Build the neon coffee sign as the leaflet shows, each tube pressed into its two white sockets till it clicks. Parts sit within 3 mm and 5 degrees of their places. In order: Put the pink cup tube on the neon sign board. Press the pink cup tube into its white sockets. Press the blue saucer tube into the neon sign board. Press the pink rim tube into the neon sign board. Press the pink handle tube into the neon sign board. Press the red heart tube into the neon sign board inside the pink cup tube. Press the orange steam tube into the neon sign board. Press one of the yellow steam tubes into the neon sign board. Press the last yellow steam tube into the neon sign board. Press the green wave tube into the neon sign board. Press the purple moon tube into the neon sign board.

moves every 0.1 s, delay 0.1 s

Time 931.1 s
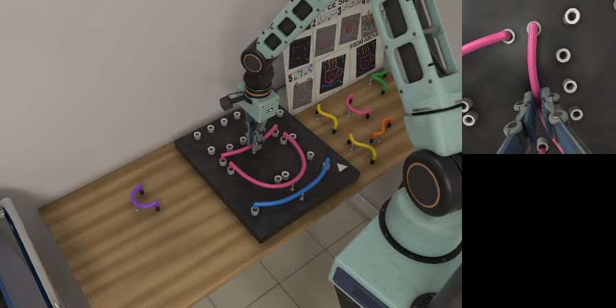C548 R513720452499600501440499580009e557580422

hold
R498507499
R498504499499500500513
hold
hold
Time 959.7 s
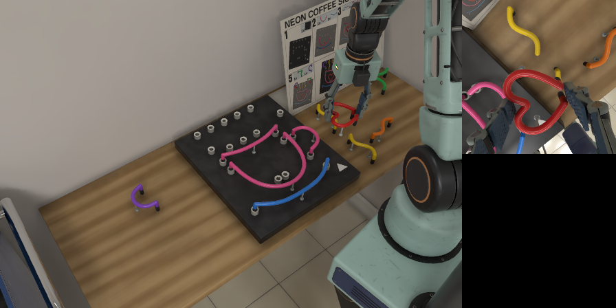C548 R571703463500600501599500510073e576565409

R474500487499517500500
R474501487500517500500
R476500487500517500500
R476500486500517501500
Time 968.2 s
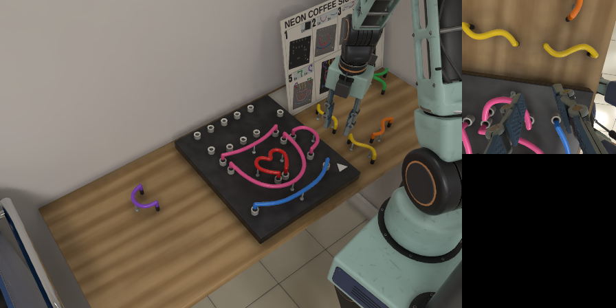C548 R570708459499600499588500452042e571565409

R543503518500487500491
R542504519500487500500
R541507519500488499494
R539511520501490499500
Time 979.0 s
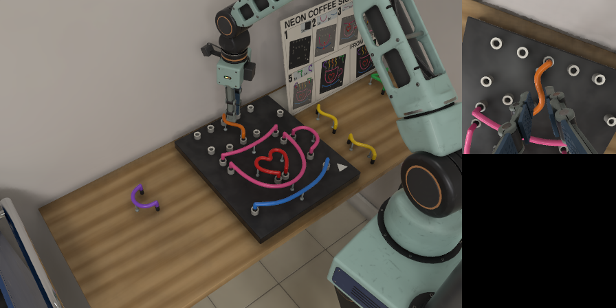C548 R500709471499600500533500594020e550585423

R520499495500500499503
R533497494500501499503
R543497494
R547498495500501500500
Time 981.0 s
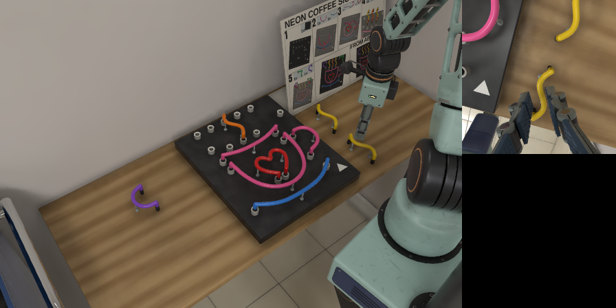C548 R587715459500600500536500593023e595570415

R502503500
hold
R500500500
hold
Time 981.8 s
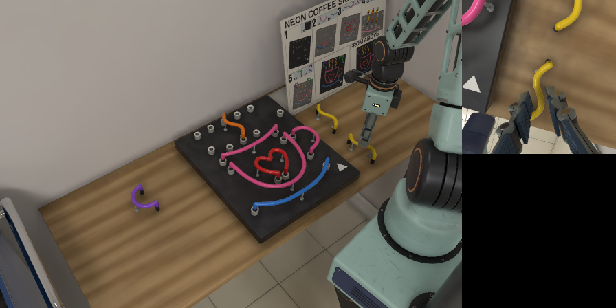C548 R589721458500600500536500593023e596572418

R501515500
R500510501
R500505500
R500502500
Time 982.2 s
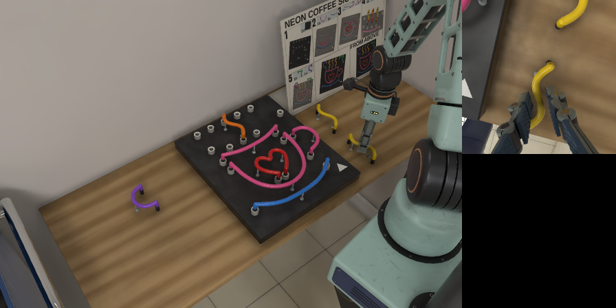C548 R589726458500600500536500593022e595576422

hold
hold
R500500500500500500485
hold
hold
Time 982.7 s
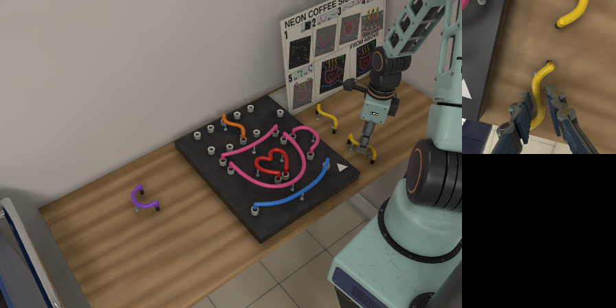C548 R589727458500600500536500593020e595576423

hold
hold
hold
R500500500500500500497
hold
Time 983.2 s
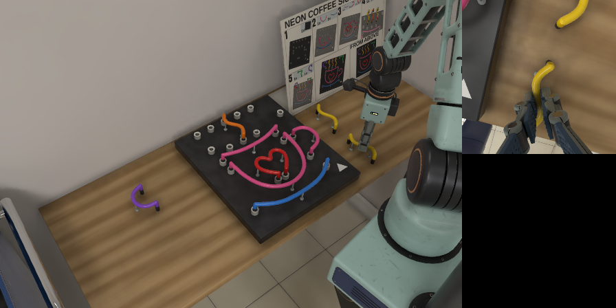C548 R589727458500600500536500593009e595577423

hold
hold
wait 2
R499490500
R499480499
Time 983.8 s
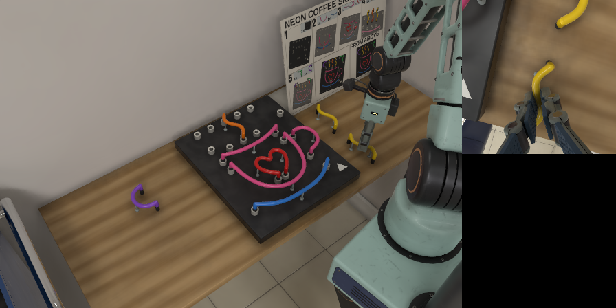C548 R589726458500600500536500593008e595577423

R498468498
R494461499
R484462501
R473469502
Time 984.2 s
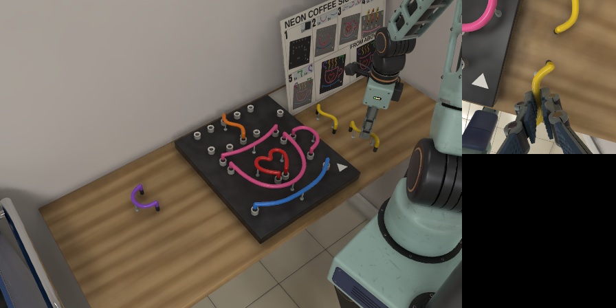C548 R587712458500600501536499593008e595568413

R464480502
R459490502
R458496503499499500500
R457499504
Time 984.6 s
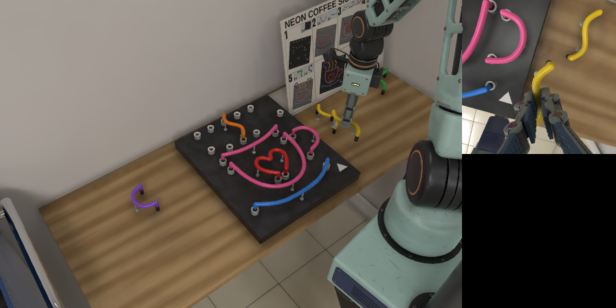C548 R571704459501600500535500594008e588564408

R456500503
R455500502e482505508
R457500503e483505508
R458500503500499500500e481506507
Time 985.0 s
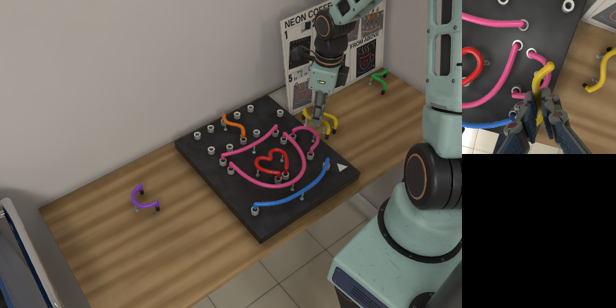C548 R552704460501600500535500594008e579566411

R458500503
R457499503
R457499504
R458500504
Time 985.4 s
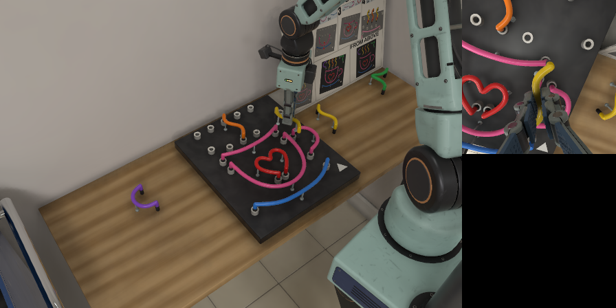C548 R533704461501600500534500594008e570569414

R457500504501499501500
R456501503
R456500502
R456500500
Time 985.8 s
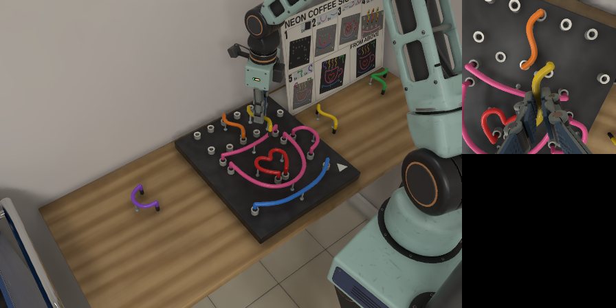C548 R515704463501600500533500594008e561574416

R456500501
R458502503
R463510503
R470518501
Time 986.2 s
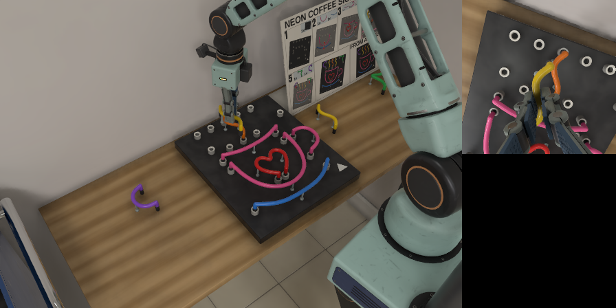C548 R496704463501600500533500594008e550580418

R482523500
R494521501
R500513501
hold
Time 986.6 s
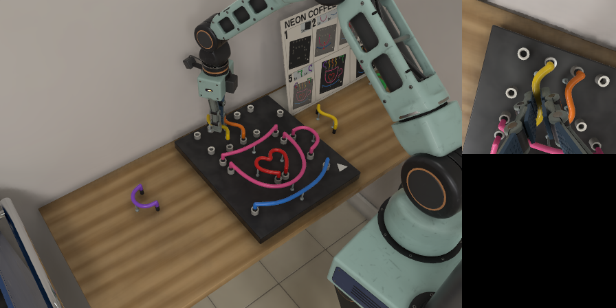C548 R489714464501600500533500594008e543588421

hold
hold
R502501501
R504502501500500501500
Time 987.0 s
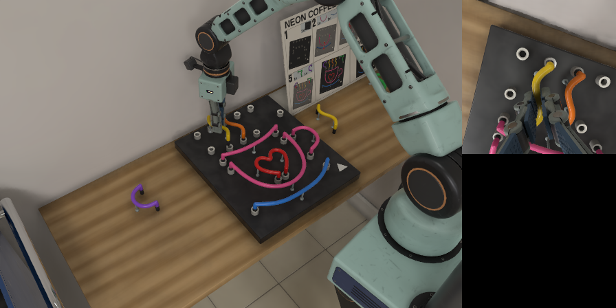C548 R490714464501600500533500594008e543588421

R503503501
hold
R500501500
hold
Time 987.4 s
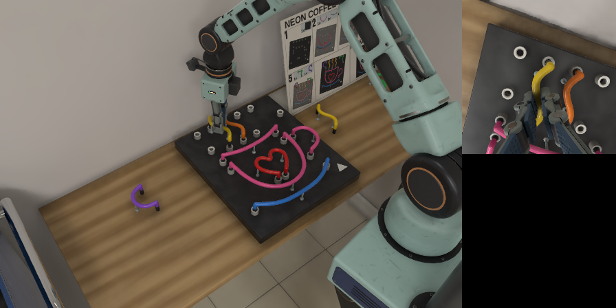C548 R491715464500600500533500594008e544588422

hold
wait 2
R500502500
R500504501
R500505501
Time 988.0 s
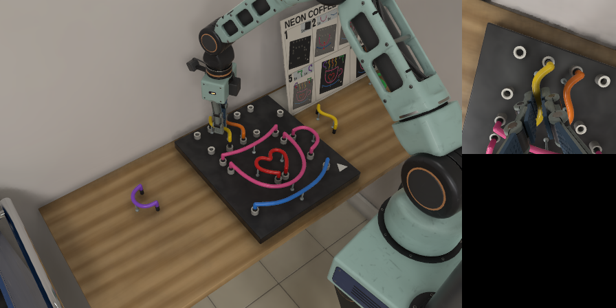C548 R491715464500600500533500594008e544589422

R500505501
R501505500
R501505500
R501506501
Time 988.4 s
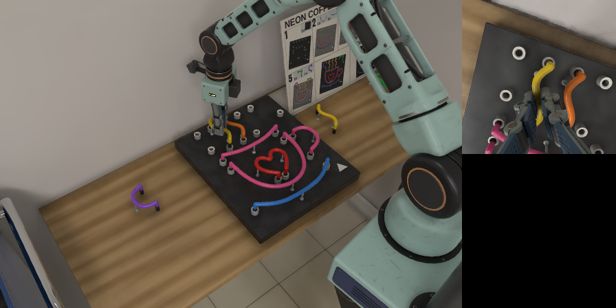C548 R491717464500600500533500594008e543590423

R501504501
R501503500
R501503500
R500503500
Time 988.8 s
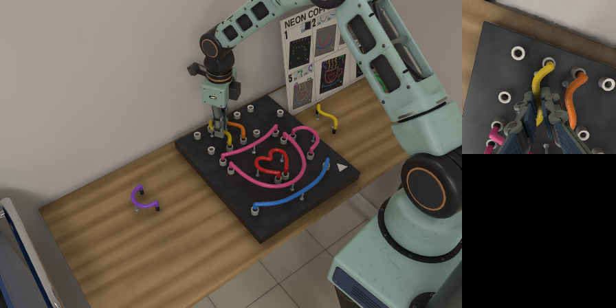C548 R491719464499600500533500594008e543591423

R500504500500500499500
R501505500
R501506499
R501507500
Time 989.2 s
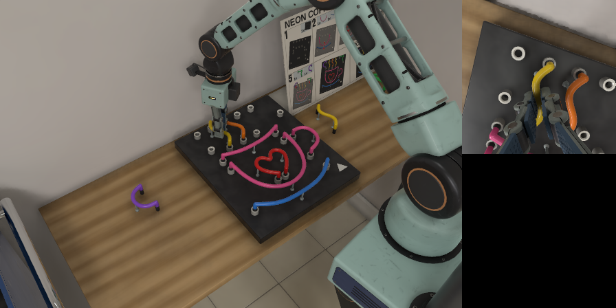C548 R491719464500600500533500594008e542591423

R501508500
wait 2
R501506500
R502505501500500500511
hold
R501503501
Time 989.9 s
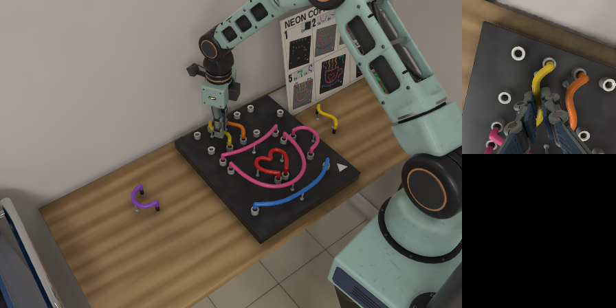C548 R491720464500600500533500594011e542591423

hold
R499498499
R499496499
R500492499
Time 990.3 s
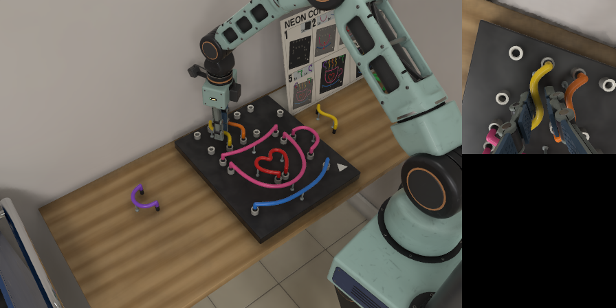C548 R491720464500600500533500594020e542591423

R499487500
R499483500
R500480499
R501479499
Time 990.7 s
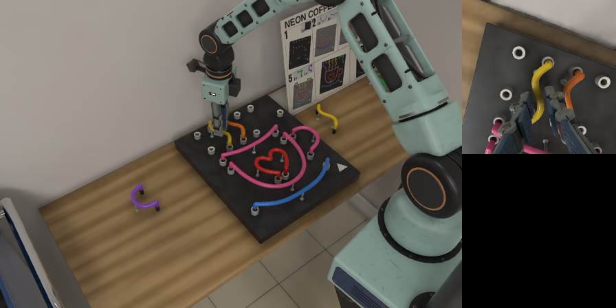C548 R491715464500600501533500594020e543588422

R501486500
hold
hold
hold
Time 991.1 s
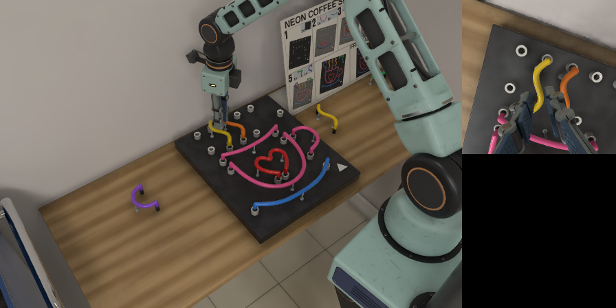C548 R491709464500600501533499594020e545585420

hold
R509499498
R520499496500501500500
R532498495500503500500
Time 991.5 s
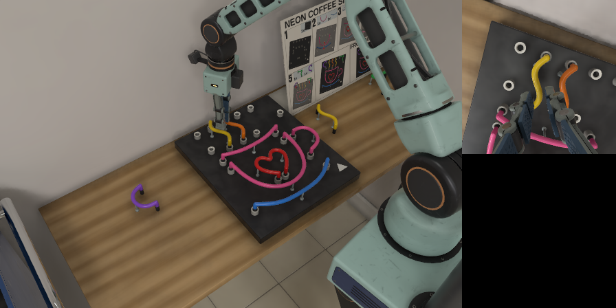C548 R494709463500600500533500594020e546584420

R540499496500503500503
R543499499499503500500
R544499501499504500500
R546499503499504499500
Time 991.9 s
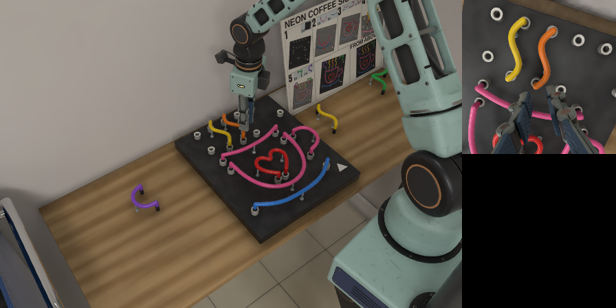C548 R511708462500600500538500593023e554578418

R546499504500503499500
R545499507500503500500
R544499510499504500500
R542501516e525500506
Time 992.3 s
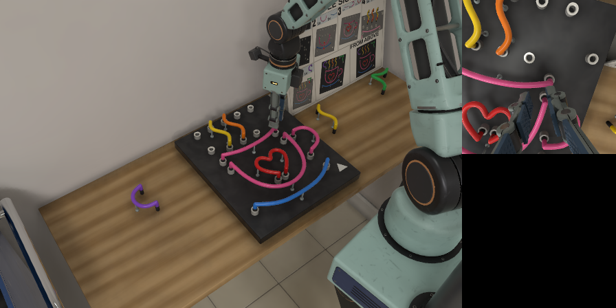C548 R531708465499600500542500591022e565573417

R541503519500503499500e523503509
R540504520500503499500e521504508
R539503520500503500500
R539505523500503500500
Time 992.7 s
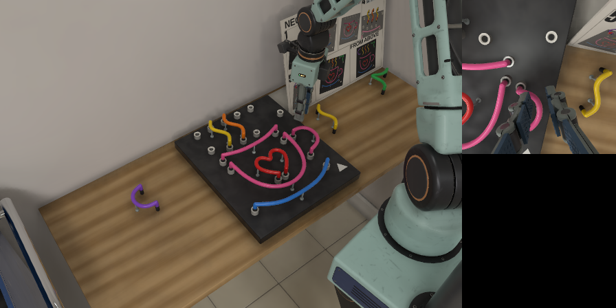C548 R548709473500600500546500589023e575574420

R539507526500503500500
R535511526500503499500
R530515524
R521517519
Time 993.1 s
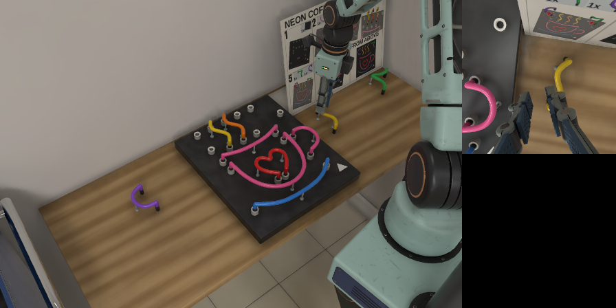C548 R564713484500600499550501586023e583579426

R514515513501500500500
R506508506
R502502502
hold
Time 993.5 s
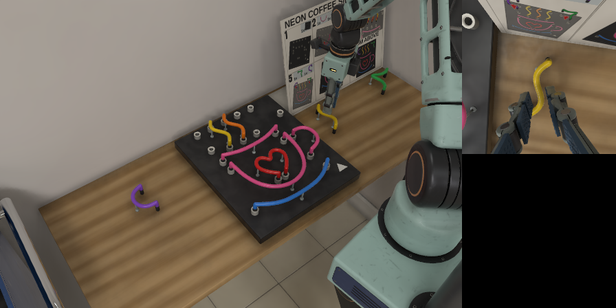C548 R569718488500600500550500586022e587584430

R500500500
R499501500
R499504501
R499508501
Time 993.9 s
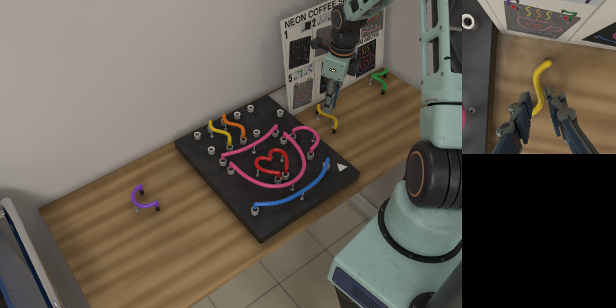C548 R569718489500600500550500586023e586584430

R499514501
R498517501
R499515501
R499511500
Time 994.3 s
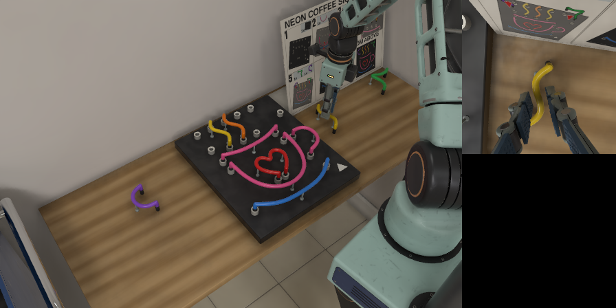C548 R569724489500600500550500586022e586588433

R500506500
R500502500
hold
hold
R500500500500500500485
